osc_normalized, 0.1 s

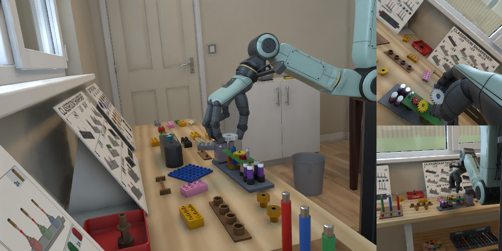R 514 -119 118, 3 0 -100, 99 -16 3, 41, tips 20 26 149, 31 86 150, 8 86 150, -14 50 69. Base. Camera 955 542 325, -42 -88 -21, -89 45 -9

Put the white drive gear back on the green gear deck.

[-0.042, -0.031, -0.011, 0.000, 0.000, 0.000, 0.54, 0.000, 0.000, 0.000, 0.000, 0.000, 0.000, 0.000, 0.000, 0.000, 0.000, 0.000, 0.000, 0.000, 0.000, 0.000]
